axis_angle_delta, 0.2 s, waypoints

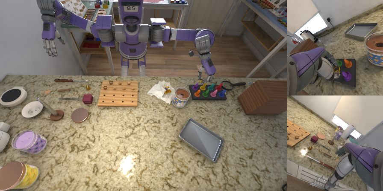R 297 -437 207, 0 0 -100, 99 -12 0, 96, tips 15 -12 123, 21 106 124, 4 106 125, -13 107 122. L 479 432 107, 0 -1 -100, -83 -56 0, 14, tips 15 -32 124, 24 -63 125, 6 -58 125, -10 -43 56. Base. Camera 1003 16 694, -57 6 -82, 5 100 4

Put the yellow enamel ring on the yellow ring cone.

right position: 0.0 0.0 0.0; thumb: 0.0 0.0 0.0
left position: 0.4 3.2 -0.7; rotation: 0.15 -0.10 0.98 2.9; gripper: 0.0; thumb: 0.2 -0.9 -0.3; index: -0.1 0.6 -0.2; middle: 0.0 0.3 -0.1; ring: 0.0 0.0 0.0
base: 0.0 0.0 0.0
